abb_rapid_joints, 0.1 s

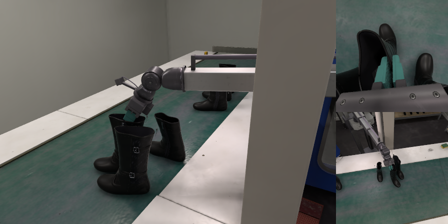R joints 5 225 233 -3 -56 3, 1005 -88 212, 55 -9 -83, -13 -99 2, 7. Torso joints 712. Base. Camera 749 682 596, 14 -90 -42, -99 -12 -6
MoveAbsJ [4.8,225.3,232.5,-3.2,-56.0,3.4], vmax, fine, tool0;
g_MoveTo 7.5;
Set_torso [712.4];
Set_base [0.0,0.0,0.0];

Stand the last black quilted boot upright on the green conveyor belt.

MoveAbsJ [4.8,224.9,232.1,-3.1,-56.1,3.4], vmax, fine, tool0;
g_MoveTo 42.5;
